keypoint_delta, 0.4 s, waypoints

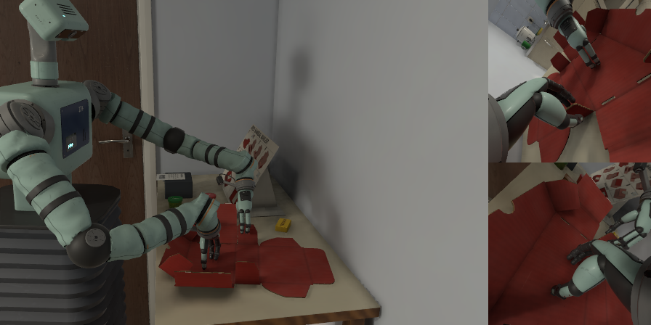R -81 591 1026, -3 99 -11, 28 11 95, 55, tips 13 5 104, 18 73 105, 4 72 105. L 13 551 1162, 0 100 0, -17 0 99, 25, tips 13 -21 104, 18 -58 105, 3 -59 105. Base. Camera 610, 1 28 96, 100 -3 0

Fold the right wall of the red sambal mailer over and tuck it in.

R500505500499500493501502502t500499500i500500501m500503501 L500502500502500492500500508t499494500i500505499m500506499 B500500500
